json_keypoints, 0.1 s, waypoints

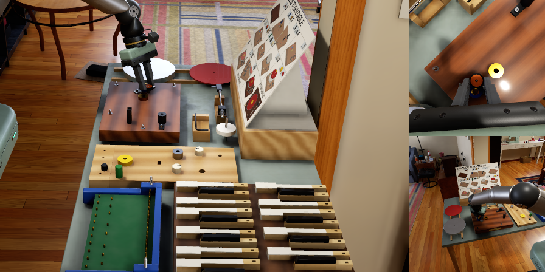R 468 426 834, 26 -21 -94, -63 -77 0, 27. Base. Camera 542 -1275 1673, 5 86 -51, 100 -4 5
{"arm": {"points": [436.8, 450.9, 947.0, 482.7, 443.7, 833.9, 453.0, 407.6, 833.8]}, "base": [0.0, 0.0, 0.000]}

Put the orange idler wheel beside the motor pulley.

{"arm": {"points": [436.7, 451.7, 946.8, 486.9, 449.2, 833.7, 448.8, 402.0, 834.1]}, "base": [0.0, -0.2, 0.000]}
